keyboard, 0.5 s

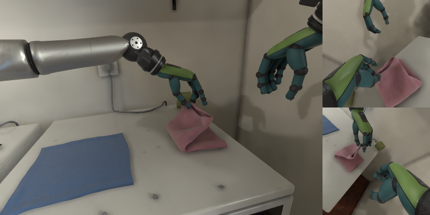R 259 112 391, -1 100 1, -37 -1 93, 42, tips 15 18 124, 21 76 125, 4 75 125, -13 76 122, -27 78 109. L 70 167 492, 20 98 5, -97 21 -10, 10, tips 19 -47 122, 21 -93 127, 4 -51 127, -12 -69 122, -28 -90 109. Camera 269, -2 33 94, 100 6 0

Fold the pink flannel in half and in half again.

R> x1 L> d34 f40 w4 l5 x10
